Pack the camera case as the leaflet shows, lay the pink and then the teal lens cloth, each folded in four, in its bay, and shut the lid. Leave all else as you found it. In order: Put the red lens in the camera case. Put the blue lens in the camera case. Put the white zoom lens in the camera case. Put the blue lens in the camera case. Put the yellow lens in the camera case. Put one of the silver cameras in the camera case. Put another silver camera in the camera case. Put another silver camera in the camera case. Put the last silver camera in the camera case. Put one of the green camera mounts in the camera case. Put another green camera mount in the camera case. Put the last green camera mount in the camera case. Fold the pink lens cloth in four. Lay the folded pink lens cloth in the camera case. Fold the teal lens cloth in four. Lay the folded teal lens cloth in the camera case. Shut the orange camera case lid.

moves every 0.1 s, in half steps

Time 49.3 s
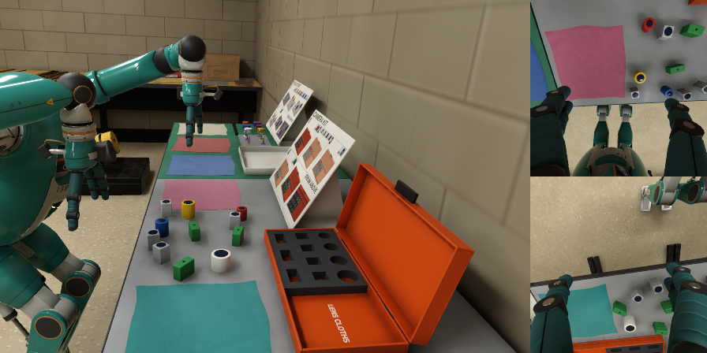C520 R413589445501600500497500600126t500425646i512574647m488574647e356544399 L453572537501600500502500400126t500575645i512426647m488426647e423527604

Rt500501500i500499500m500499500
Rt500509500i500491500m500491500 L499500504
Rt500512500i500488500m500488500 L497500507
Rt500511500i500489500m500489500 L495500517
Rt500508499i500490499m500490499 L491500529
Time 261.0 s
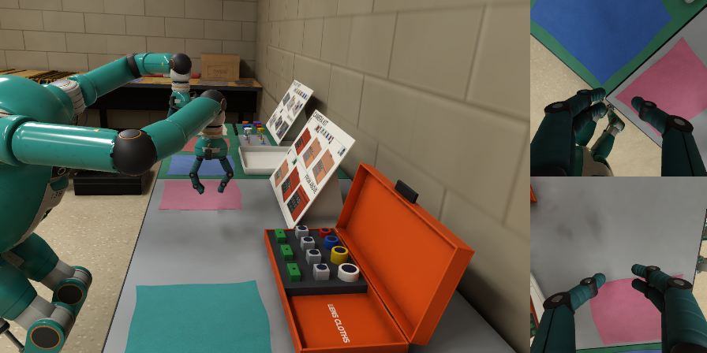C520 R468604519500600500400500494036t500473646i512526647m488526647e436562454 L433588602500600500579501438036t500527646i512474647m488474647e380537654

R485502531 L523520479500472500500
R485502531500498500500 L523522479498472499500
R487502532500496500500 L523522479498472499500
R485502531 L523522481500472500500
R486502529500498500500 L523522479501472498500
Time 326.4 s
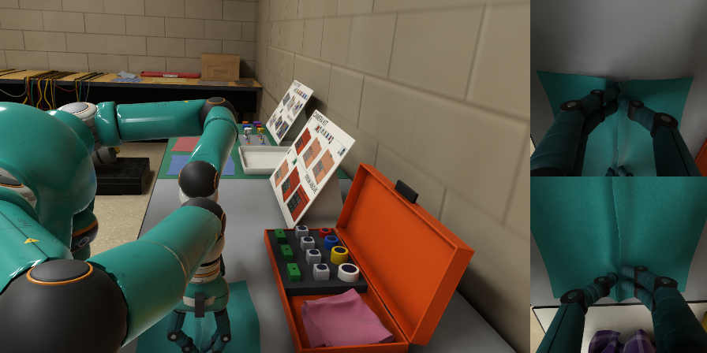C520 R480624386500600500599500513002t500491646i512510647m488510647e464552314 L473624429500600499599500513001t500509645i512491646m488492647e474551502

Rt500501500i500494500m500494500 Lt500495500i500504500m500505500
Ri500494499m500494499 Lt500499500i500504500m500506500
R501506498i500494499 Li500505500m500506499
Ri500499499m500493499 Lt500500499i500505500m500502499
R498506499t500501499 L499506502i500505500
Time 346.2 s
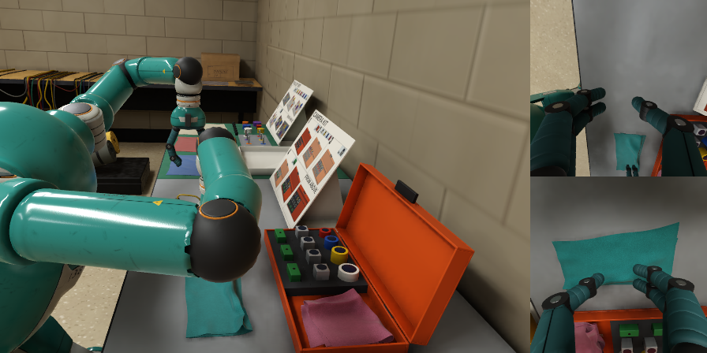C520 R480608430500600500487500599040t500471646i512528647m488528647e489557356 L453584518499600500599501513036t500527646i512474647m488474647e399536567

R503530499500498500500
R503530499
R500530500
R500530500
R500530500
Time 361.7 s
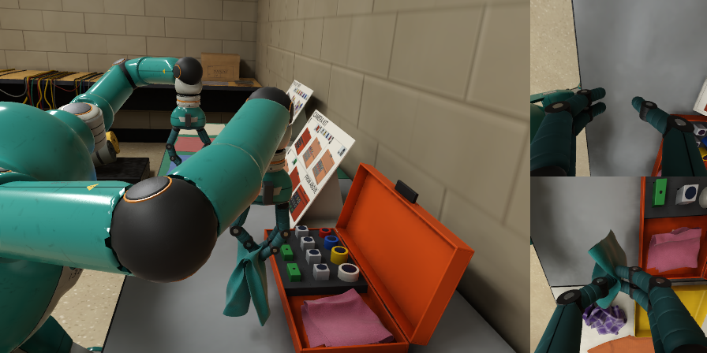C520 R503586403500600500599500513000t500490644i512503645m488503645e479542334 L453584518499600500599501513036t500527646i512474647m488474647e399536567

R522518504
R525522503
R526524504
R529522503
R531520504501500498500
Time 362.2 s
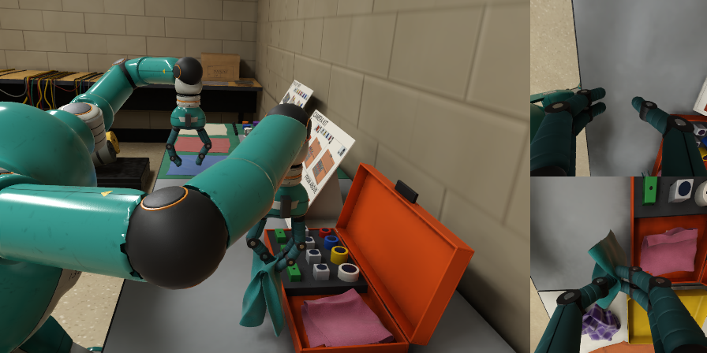C520 R510591404500600500599500513000t500490644i512503645m488503645e481546337 L453584518499600500599501513036t500527646i512474647m488474647e399536567

R533520505e506504511
R533520505
R535516505
R535516505
R535516505
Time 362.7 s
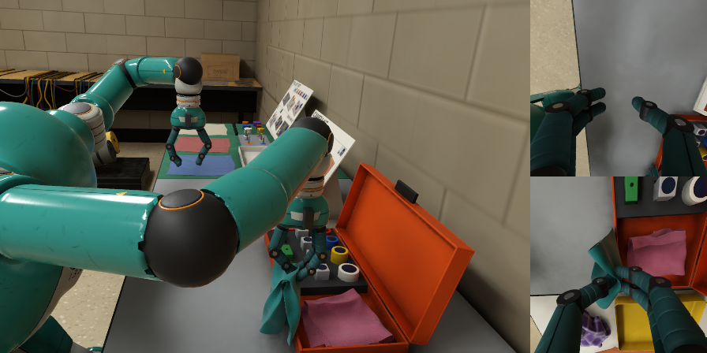C520 R519596406500600500599500513000t500490644i512503645m488503645e483548341 L453584518499600500599501513036t500527646i512474647m488474647e399536567

R535518505
R535518503
R533518505
R533518505
R533520505
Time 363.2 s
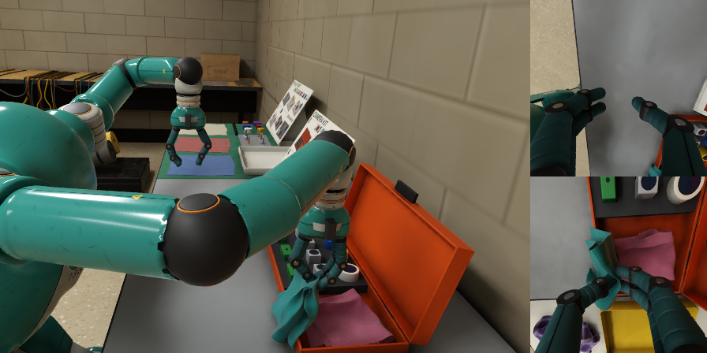C520 R528601407500600500599500513000t500490644i512503645m488503645e486551346 L453584518499600500599501513036t500527646i512474647m488474647e399536567

R533520505
R533520505
R533520505
R533522505
R533520505
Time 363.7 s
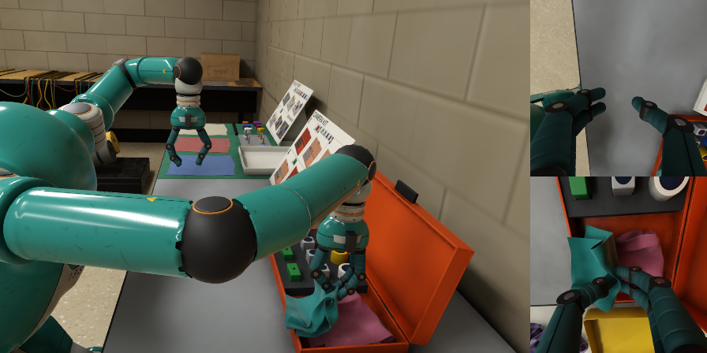C520 R539608408500600500599500513000t500490644i512503645m488503645e488554352 L453584518499600500599501513036t500527646i512474647m488474647e399536567

R533520505
R533520505
R531518504
R528516505
R526514504
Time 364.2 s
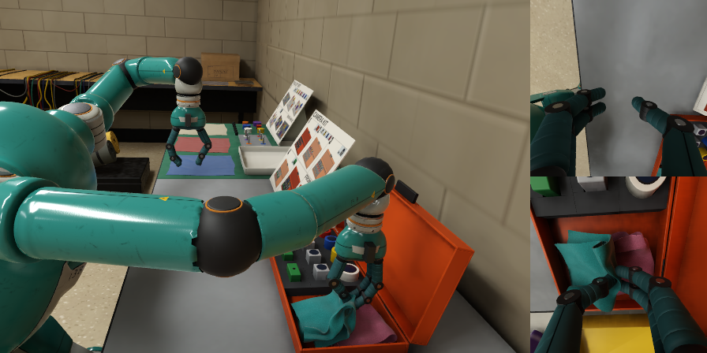C520 R546612409500600500599500513000t500490644i512503645m488503645e490558360 L453584518499600500599501513036t500527646i512474647m488474647e399536567

R523512503
R518510503
R514508503
R513506501
R508504501
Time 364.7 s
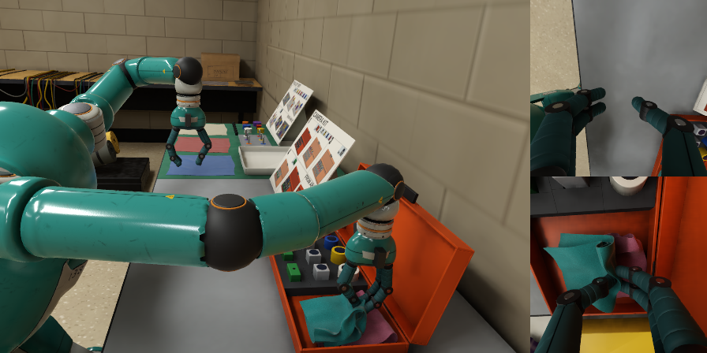C520 R551615410500600500599500513000t500490644i512503645m488503645e491559366 L453584518499600500599501513036t500527646i512474647m488474647e399536567

R506502502
hold
hold
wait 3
R501502498t500514493i500489495m500491495
Rt500505498i500500499m500501499
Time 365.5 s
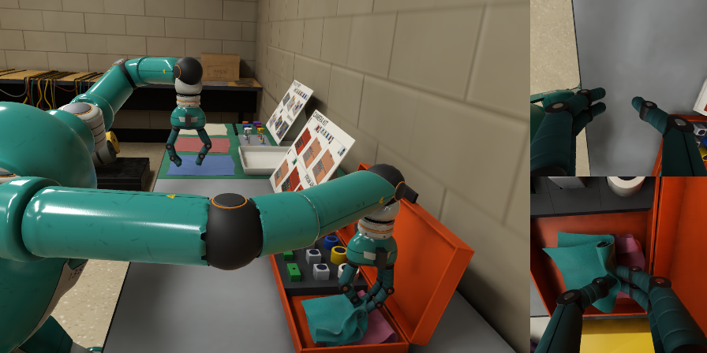C520 R552615410500600500599500513000t500490644i512503645m488503645e491559366 L453584518499600500599501513036t500527646i512474647m488474647e399536567

Rt500493501i500512501m500512501
R502500501t500489502i500517501m500516502
Rt500487502i500517501m500516502
Rt500493501i500510501m500509501
Ri500503500m500503500
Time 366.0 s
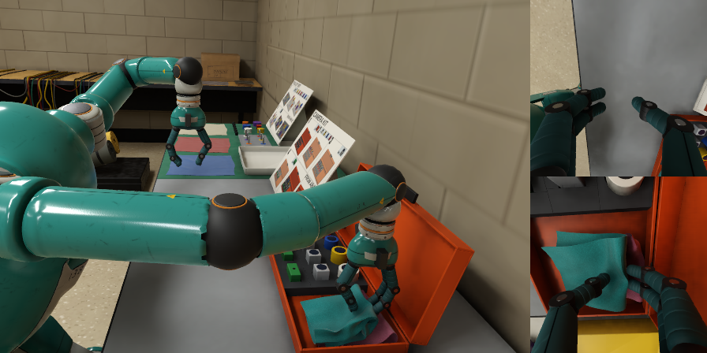C520 R552615410500600500599500513022t500479645i512519646m488519646e491559367 L453584518499600500599501513036t500527646i512474647m488474647e399536567

hold
Ri500499500
hold
R502502501
R504502501
hold
R502500501
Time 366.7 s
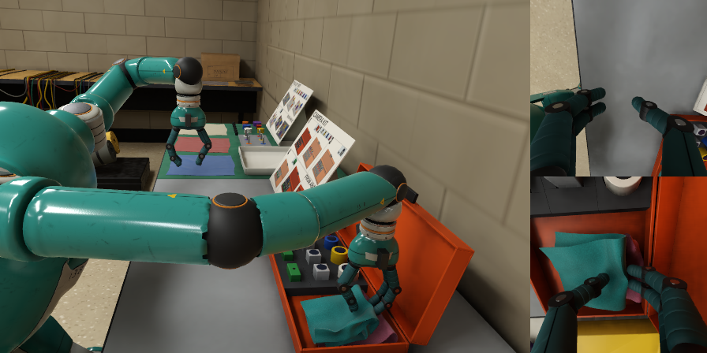C520 R553616410500600500599500513025t500478645i512520646m488520646e491559368 L453584518499600500599501513036t500527646i512474647m488474647e399536567

hold
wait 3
R500498500
R500494500
R500486500e500486500
R500478500
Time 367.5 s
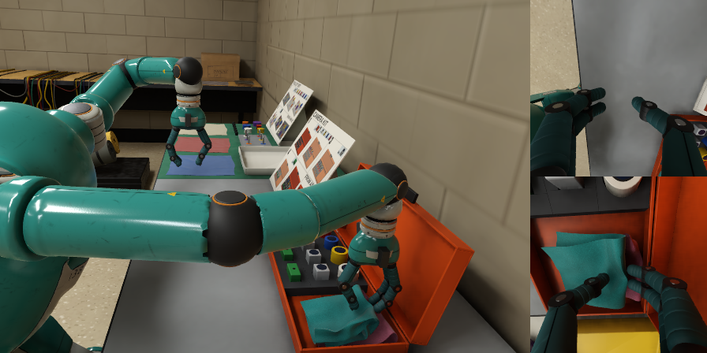C520 R553614410500600500599500513025t500478645i512520646m488520646e491558368 L453584518499600500599501513036t500527646i512474647m488474647e399536567

R498472499
R498470499
R499468502
R499468502
R497468503501500496500
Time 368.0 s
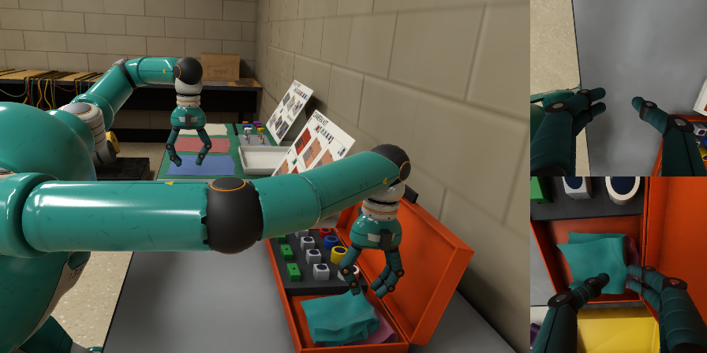C520 R553606410500600500599500513025t500478645i512520646m488520646e491554368 L453584518499600500599501513036t500527646i512474647m488474647e399536567

R497468503501500492500
R496468505502500490500
R495470507502500490500
R495470507501500487500
R495470507501500487500
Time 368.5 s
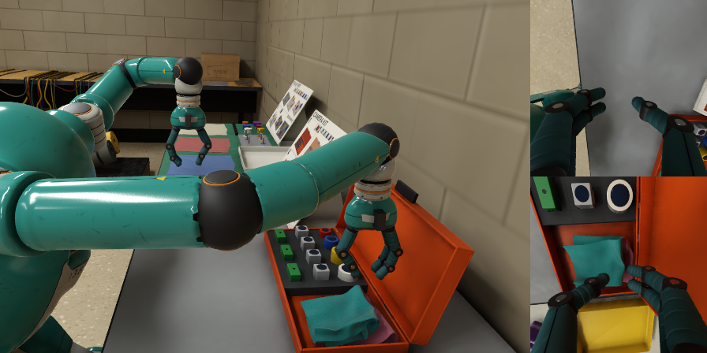C520 R552598412509600501599491513025t500478645i512520646m488520646e490550362 L453584518499600500599501513036t500527646i512474647m488474647e399536567

R497474507502500490500
R498480506502500494500e497484492
R497486503501500496500
R499490502
R500496500501500498500
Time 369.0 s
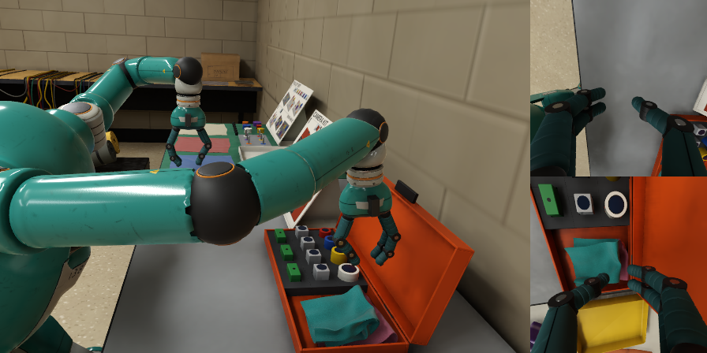C520 R551592413516599502598484513025t500478645i512520646m488520646e489547360 L453584518499600500599501513036t500527646i512474647m488474647e399536567

hold
hold
R501500503t500495500i500505500m500505500
R500498504499500497500t500487500i500514500m500513500
R501494507500500496500t500483500i500518500m500517500
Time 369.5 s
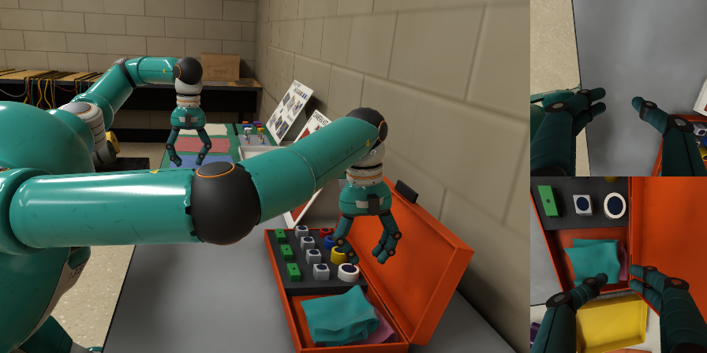C520 R551591414518598502598482513033t500474645i512524646m488524646e489546360 L453584518499600500599501513036t500527646i512474647m488474647e399536567

R501492509500500494500i500514500
R499490513501498492500
R500486515502500490500
R503484519503500486500
R503482520502500484500
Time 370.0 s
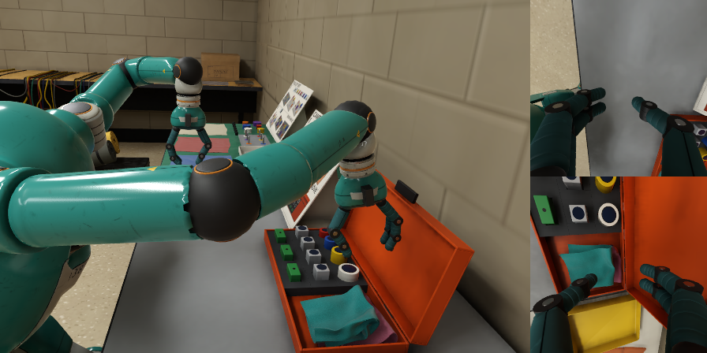C520 R552588417527596504595473513059t500461645i512538646m488537646e489545359 L453584518499600500599501513036t500527646i512474647m488474647e399536567

R502480522502500484500
R503480525502500484500
R504478523502500484500
R503478525502500484500
R503480525502500484500
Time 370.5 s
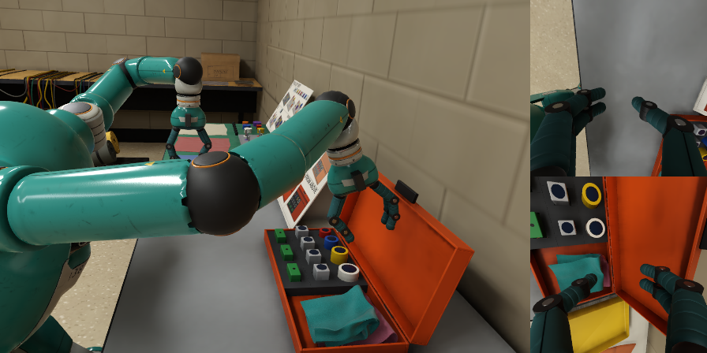C520 R553582424542591506590458512060t500461645i512538646m488538646e488543359 L453584518499600500599501513036t500527646i512474647m488474647e399536567

R503482525502500484500
R506482524502500484500
R507482525502500484500
R510482523502500484500
R512484524502500484500e499492508
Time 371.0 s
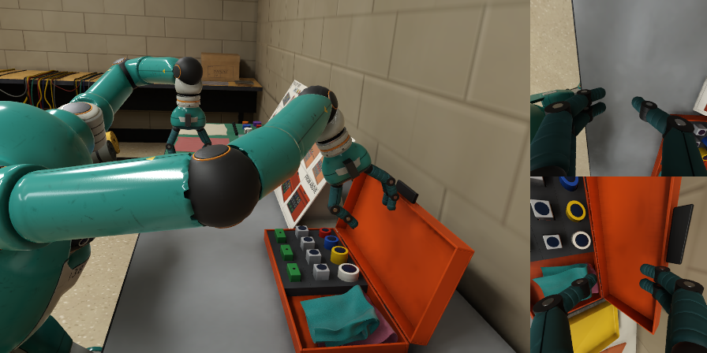C520 R555577431555583507582444511060t500461645i512538646m488538646e489542361 L453584518499600500599501513036t500527646i512474647m488474647e399536567

R514486525502500484500e499490513
R516488526502500484500
R518490525500500483500
R520488525503498482500
R520492525502500484500
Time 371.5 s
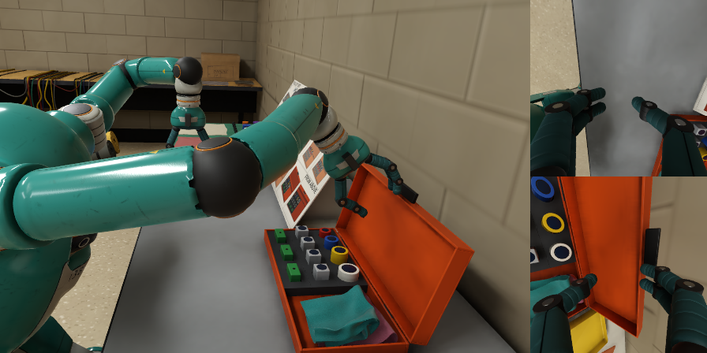C520 R560573438568573509572432510060t500461645i512538646m488538646e489541365 L453584518499600500599501513036t500527646i512474647m488474647e399536567

R521492523502500484500
R520492521502500486500
R515494517501500487500
R512494513502500490500
R510496513503500493500
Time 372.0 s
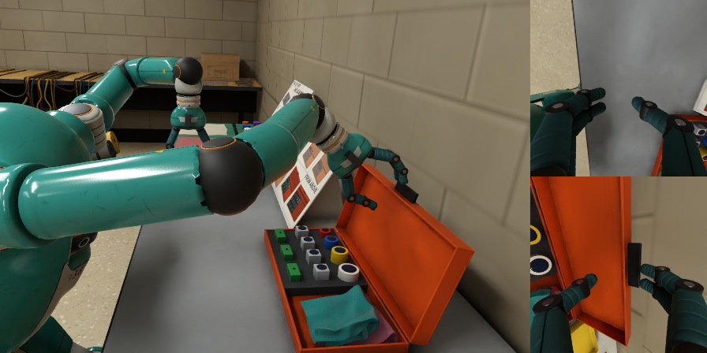C520 R565571443576564510563423509060t500461645i512538646m488538646e489542370 L453584518499600500599501513036t500527646i512474647m488474647e399536567

R507498509
R505500504499500497500
hold
R500500500
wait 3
R502500501
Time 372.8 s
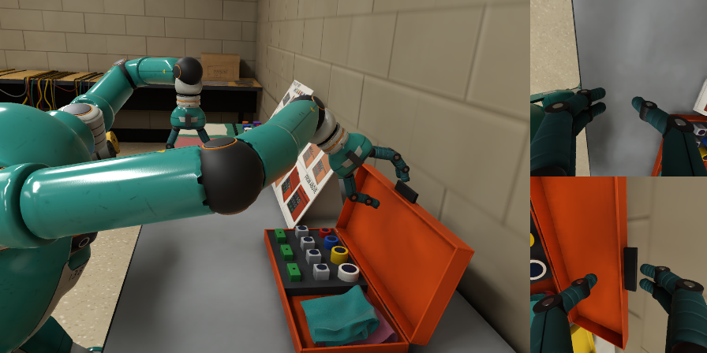C520 R566570444578562510561422508060t500461645i512538646m488538646e490542371 L453584518499600500599501513036t500527646i512474647m488474647e399536567

R506498500
R508498501501500498500
R510498502
R511500500
R512500503
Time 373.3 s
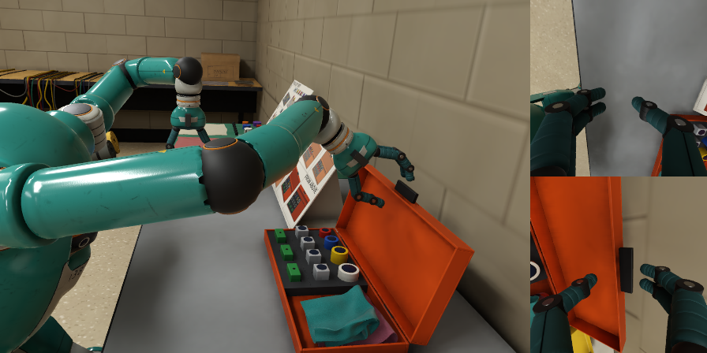C520 R569570445578561510561421508060t500461645i512538646m488538646e490543372 L453584518499600500599501513036t500527646i512474647m488474647e399536567

R512500503
R510500502
R511500500
R511500500
R510502502502500501500
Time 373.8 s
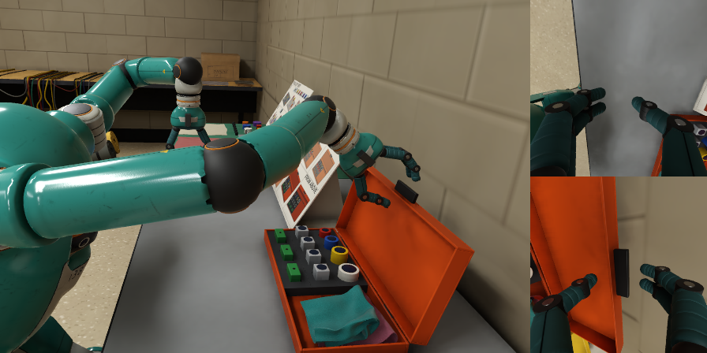C520 R571570445578561510561421508060t500461645i512538646m488538646e490543374 L453584518499600500599501513036t500527646i512474647m488474647e399536567

R510504502
R510506502
R510506502
R508506501
R506508500
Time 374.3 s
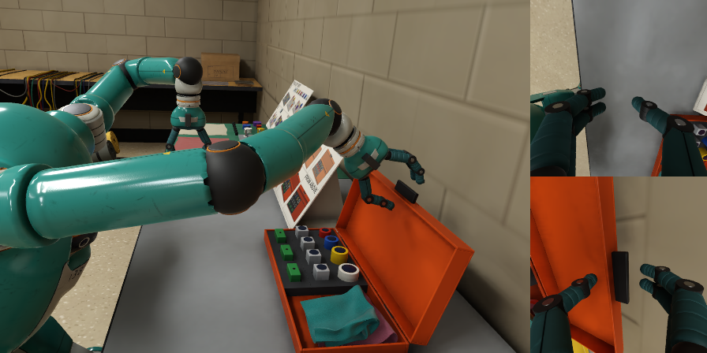C520 R574572445578562511561421508060t500461645i512538646m488538646e490544376 L453584518499600500599501513036t500527646i512474647m488474647e399536567

R506510500
R504510500
R502510501
R502512501
R502512501
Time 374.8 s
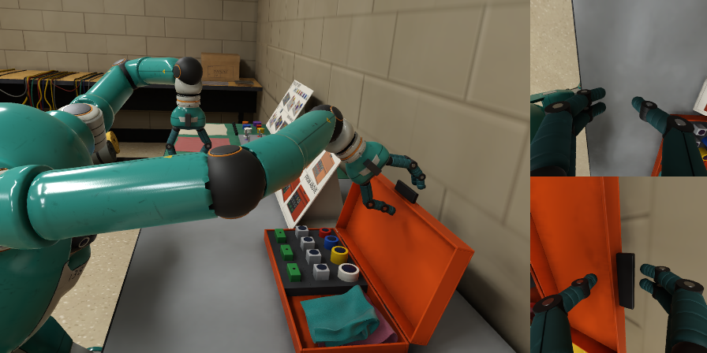C520 R575574446578562511561421508060t500461645i512538646m488538646e490546376 L453584518499600500599501513036t500527646i512474647m488474647e399536567

R502510501e500500500
R502508501e498494499
R500504500e499500497
Re499500497
hold
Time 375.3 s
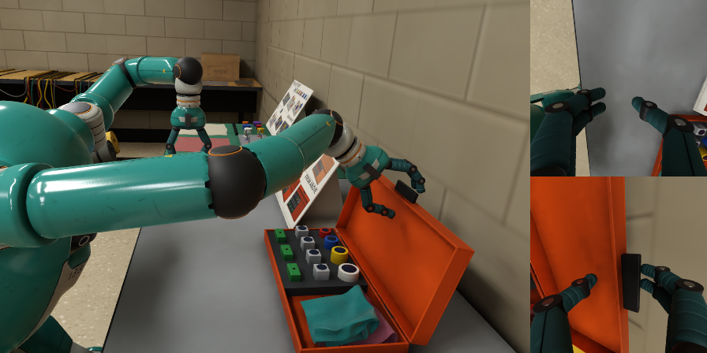C520 R575576446578562511561421508060t500461645i512538646m488538646e490546376 L453584518499600500599501513036t500527646i512474647m488474647e399536567

hold
L500500500
Rt500505500i500495500m500495500
Rt500510500
R498500499t500505500i500495500
R496500499t500505500i500495500m500495500
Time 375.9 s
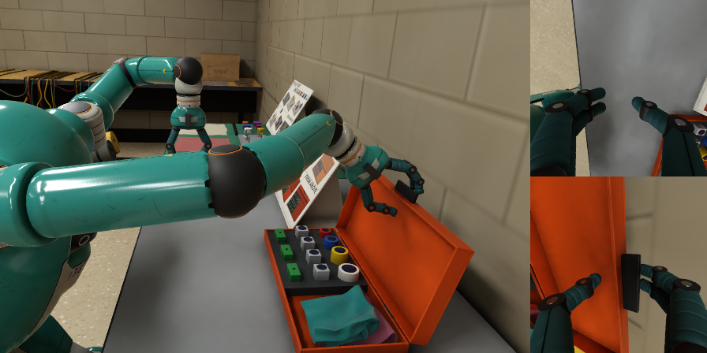C520 R575576446578562511561421508049t500468645i512534647m488534646e490546376 L453584518499600500599501513036t500527646i512474647m488474647e399535567

R494502498t500503500i500495500m500495500
R492502499i500495500m500495500
R490502498498500499500t500506499i500496499
R490500498t500501500i500499500m500499500
R488500497t500505499i500496499m500496499
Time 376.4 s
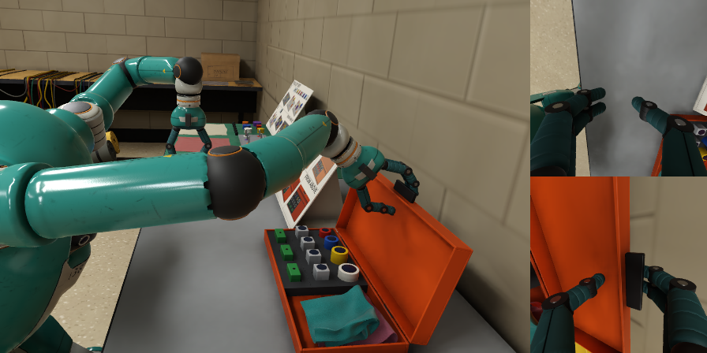C520 R573576445578561510561421508040t500473645i512529646m488529647e490546375 L453584518499600500599501513036t500527646i512474647m488474647e399535567

R488498497t500498500i500499500m500498500
R490498498501500503500i500498500
R489496500t500497501
R489496500499500502500
R487496499
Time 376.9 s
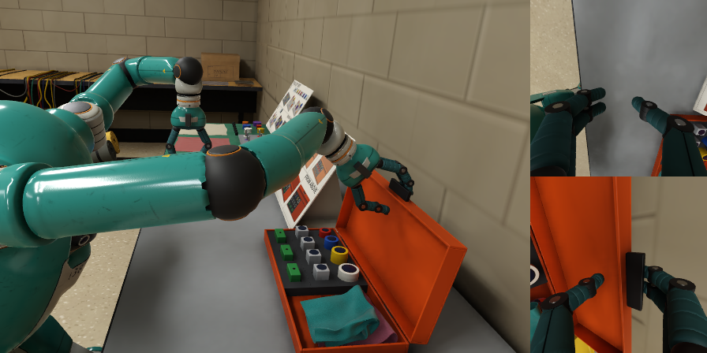C520 R570576445577562510562422508041t500471645i512529646m488529647e490545373 L453584518499600500599501513036t500527646i512474647m488474647e399535567

R487496499m500498500
R490496498
R490496498499500502500i500498500
R489496500
R489496500
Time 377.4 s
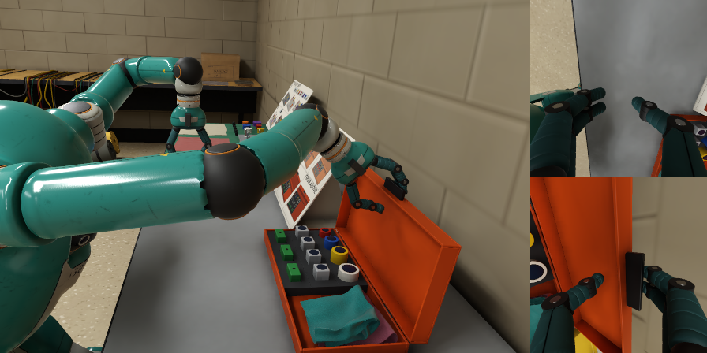C520 R567575444577563510563423509040t500471646i512528647m488528647e490544371 L453584518499600500599501513036t500527646i512474647m488474647e399535567

R488498497
R488498497499500502500
R490498498
R489496500
R487496499501500503500
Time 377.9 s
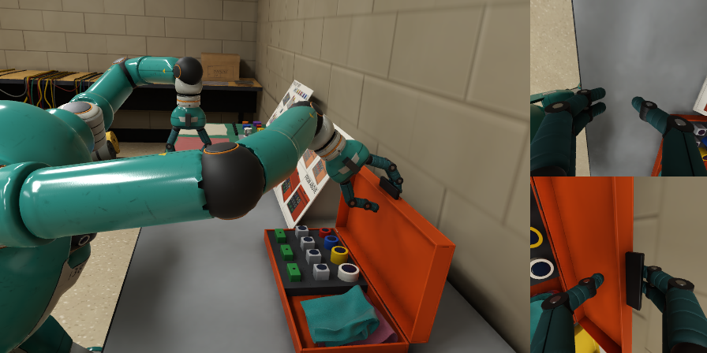C520 R564574444576564510563423509040t500471646i512527647m488527647e490543370 L453584518499600500599501513036t500527646i512474647m488474647e399535567

R488498497i500500501
R490498498m500501500
R490498498
R490498498499500502500i500500499
R490498498i500500499
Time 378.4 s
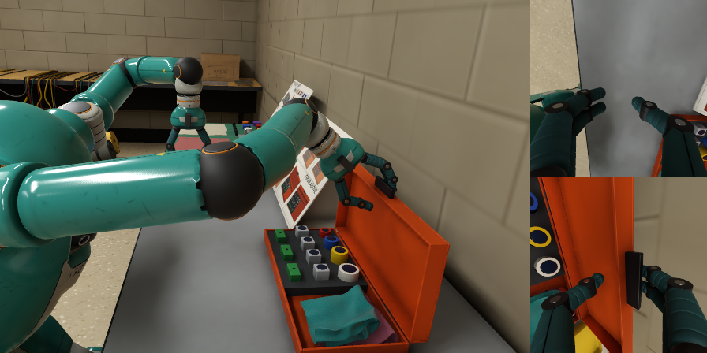C520 R561574444575565510565424509040t500471646i512528647m488528647e490543369 L453584518499600500599501513036t500527646i512474647m488474647e399535567

R489498500
R491498501
R494500500
R496500499
hold
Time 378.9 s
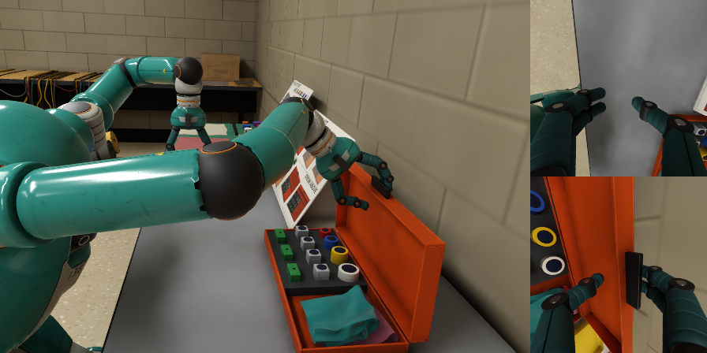C520 R559573443575565510565424509041t500471646i512528647m488528647e490543368 L453584518499600500599501513036t500527646i512474647m488474647e399535567

hold
R498500499499500502500
R496500499
R494498500
R492498499
R492498499
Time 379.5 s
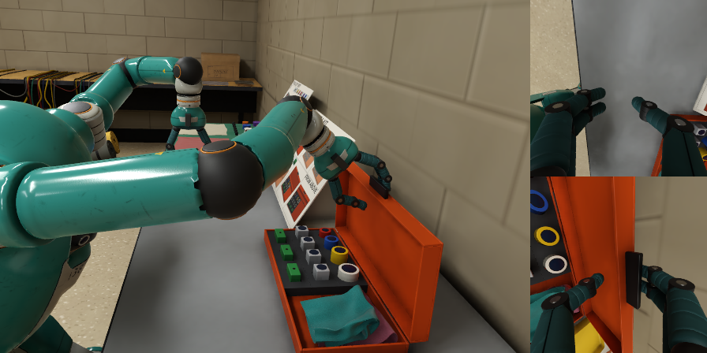C520 R558573443574566510566425509041t500471646i512528647m488528647e489542368 L453584518499600500599501513036t500527646i512474647m488474647e399535567

R490498498499500502500
R487498499
R484500498501500503500e498492495
R482500497500500504500e497490492
R480498496
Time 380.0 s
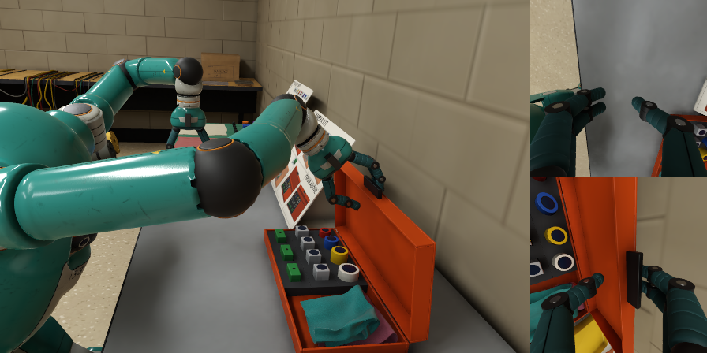C520 R554573443573568510567427509041t500471646i512528647m488528647e489541366 L453584518499600500599501513036t500527646i512474647m488474647e399536567

R479498498499500502500
R477502497
R474502496499500504500
R472502495
R471502497500500504500
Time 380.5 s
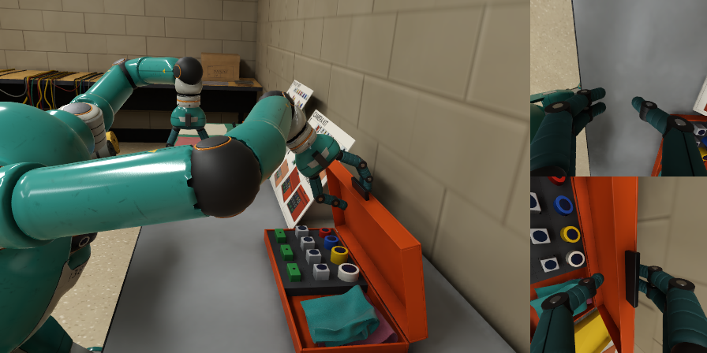C520 R547573442571569509569428509041t500471646i512528647m488528647e489540364 L453584518499600500599501513036t500527646i512474647m488474647e399536567

R471504497
R473506498500500504500
R474506496
R474506496499502502500
R474508496e498494495
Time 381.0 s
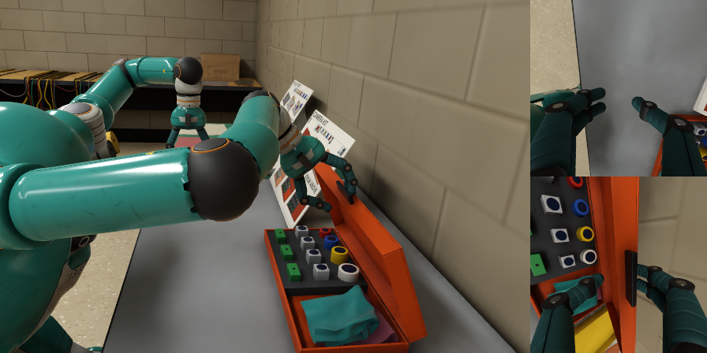C520 R539575441569571509571430509041t500471646i512528647m488528647e488540362 L453584518499600500599501513036t500527646i512474647m488474647e399536567

R473510498
R473510498
R474512496501500498500
R474512496
R475512497499500497500
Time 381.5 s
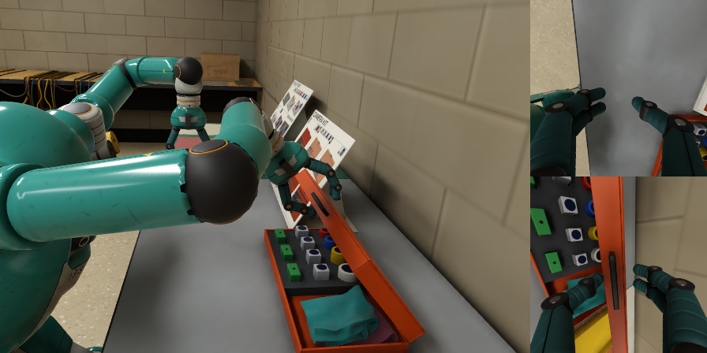C520 R532578440570571509570429509041t500470646i512528647m488528647e488540360 L453584518499600500599501513036t500527646i512474647m488474647e399536567

R475512497
R475514497501500498500t500501500
R475516497501500496500
R477518497t500502499
R477518497499500497500
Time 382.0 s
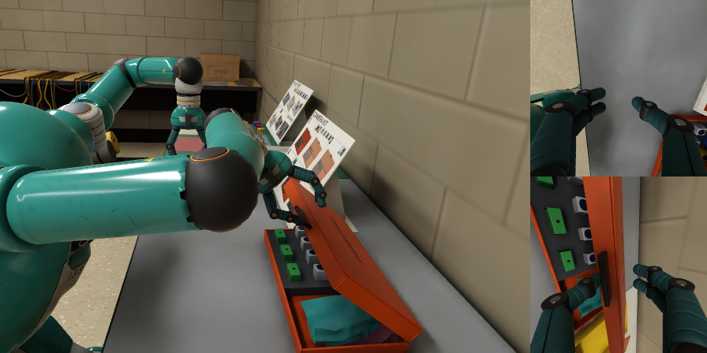C520 R526581439572569509568427508041t500470646i512528647m488528647e488542359 L453584518499600500599501513036t500527646i512474647m488474647e399536567

R477518497499500497500t500502499e501502498
R479518498501500498500
R481520499501500496500t500502500
R482524497
R484524498499500497500
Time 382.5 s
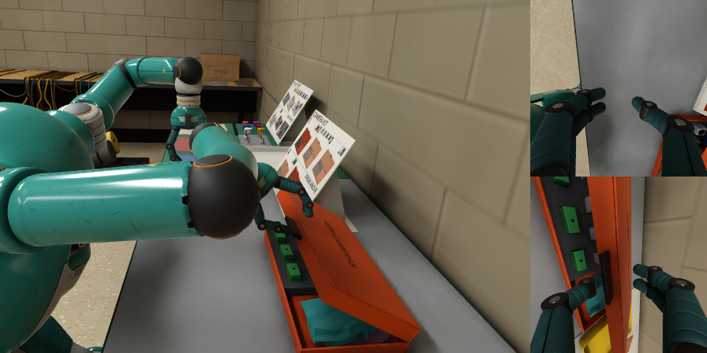C520 R520588438574567510566425508040t500471645i512528647m488528647e489545359 L453584518499600500599501513036t500527646i512474647m488474647e399536567

R486524498500500496500
R487526499
R488526497501500496500
R488528497500500496500e503512503
R490526498500500496500e503512503
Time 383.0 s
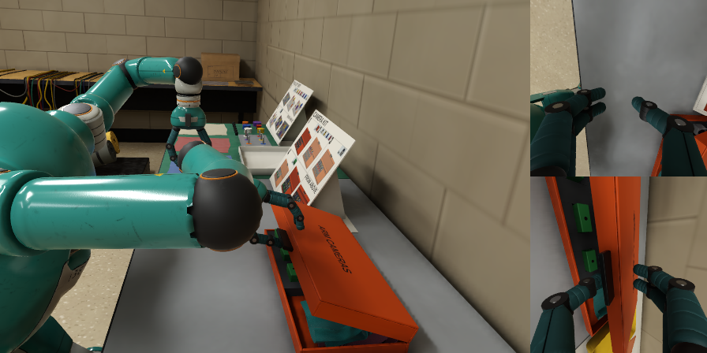C520 R516595438577564510563423508040t500471646i512528647m488528647e490549360 L453584518499600500599501513036t500527646i512474647m488474647e399536567

R490524498e502514505
R492524499501500498500e501512507
R494522500501500496500
R494518500
R494518500501500498500
